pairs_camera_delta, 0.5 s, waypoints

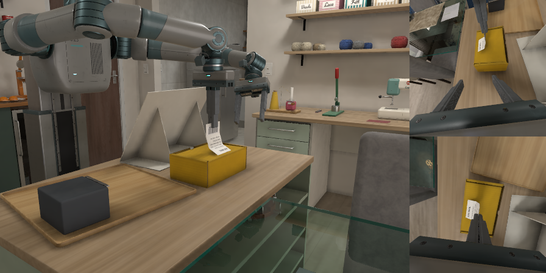R 27 -41 1021, 1 98 20, -80 -12 58, 0. L 163 -64 1175, -14 90 -42, -88 7 46, 85. Base. Camera 345, 0 -98 -21

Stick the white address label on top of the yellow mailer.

R: position x=-20 y=+46 z=+26 rotation rx=+0.3 ry=-0.1 rz=+0.2 | L: position x=+0 y=+0 z=+0 | base forward=+0 left=+0 turn_left=+0.0
